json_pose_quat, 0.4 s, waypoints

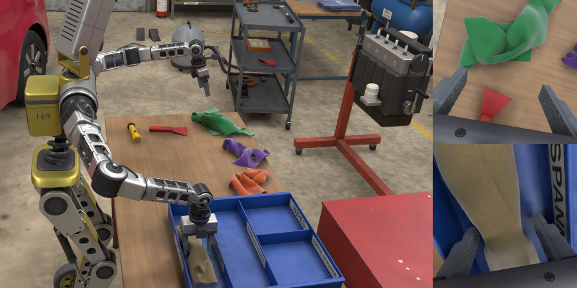R 402 -485 31, 0 0 -100, 100 0 0, 68. L 603 381 211, 26 2 -97, 9 -100 0, 90. Base. Camera 89 -1706 1130, 24 84 -49, 97 -23 7
{"right": {"position": [0.402, -0.485, 0.031], "rotation": [0.001, 0.706, 0.708, 0.001], "gripper": 0.068}, "left": {"position": [0.603, 0.381, 0.211], "rotation": [0.005, -0.991, -0.044, -0.129], "gripper": 0.090}, "base": [0.000, 0.000, 0.000]}

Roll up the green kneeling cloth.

{"right": {"position": [0.403, -0.485, 0.095], "rotation": [0.000, 0.707, 0.708, 0.000]}}
